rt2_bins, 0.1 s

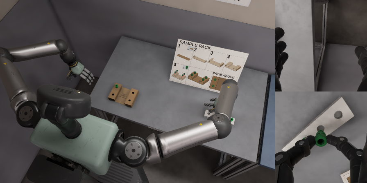R 551 -563 65, 0 -1 -100, 60 80 -1, 14, tips 0 -17 145, 23 84 143, 0 15 146, -23 87 141. L 475 308 122, -1 -15 -99, 5 99 -15, 116, tips 0 67 145, 23 -66 147, 0 -66 146, -23 -66 146. Base. Camera -99 -364 1348, 43 21 -88, 36 -93 -5

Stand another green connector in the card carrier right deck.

0 128 128 129 128 128 128 254 128 128 128 128 128 128 128 128 128 128 128 128 128 128 128 128 128 128 21 128 128 128 128 128 128 128 128 128 128 128 128 128 128 128
